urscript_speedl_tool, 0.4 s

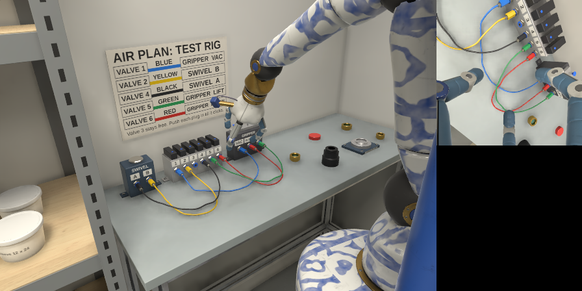R 37 346 821, -27 87 42, 48 -25 84, 78, tips 0 -47 147, 41 24 147, -40 23 146. Base. Camera 532, -2 41 91, 100 5 0

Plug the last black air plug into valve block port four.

halt
